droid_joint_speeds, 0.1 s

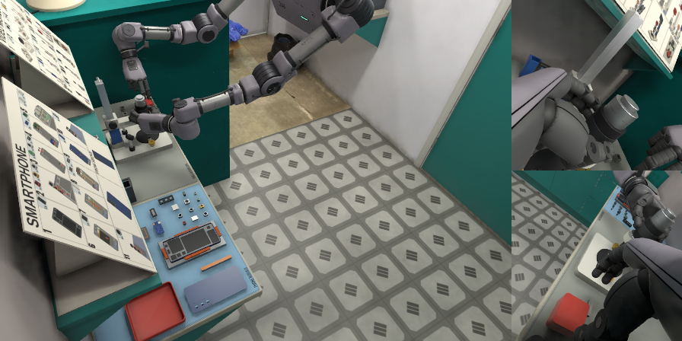R joints 38 17 64 51 -99 -81, 576 -316 960, 0 -1 -100, 16 99 -1, 69, tips 15 5 124, 24 89 126, 5 89 125, -11 40 66, -27 38 60. L joints 42 -17 40 71 -46 -10, 647 -146 1008, -12 -97 -23, -99 13 -2, 37, tips 15 -22 124, 23 -74 125, 5 -74 125, -12 -43 56, -28 -40 51. Torso joints 569. Base. Camera 977 945 1857, -43 -53 -73, -81 59 5

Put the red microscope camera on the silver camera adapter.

[-0.02, 0.01, -0.15, -0.01, 0.10, -0.13, 0.28, 0.000, 0.000, 0.000, 0.000, 0.000, 0.000, 0.000, 0.000, 0.000, 0.000, 0.000, 0.000, 0.000, 0.000, 0.000, -0.01, -0.01, 0.01, -0.01, 0.00, 0.01, 0.76, 0.000, 0.000, 0.000, 0.000, 0.000, 0.000, 0.000, 0.000, 0.000, 0.000, 0.000, 0.000, 0.000, 0.000, 0.000, 0.000, 0.000, 0.000, 0.00]
